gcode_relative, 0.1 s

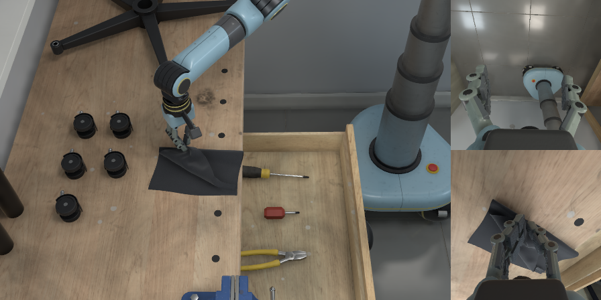R 447 -709 192, 1 0 -100, -55 84 -1, 3. L 614 241 290, 0 0 -100, 0 -100 0, 104. Camera 1361 -504 1362, -60 -7 -80, -3 100 -6

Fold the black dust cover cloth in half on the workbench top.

T1 G91 G1 X10.9 Y-8.6 Z8.4 A-2.2 B-1.2 C8.2 S5.7
T2 G91 G1 X0.1 Y-0.2 Z0.0
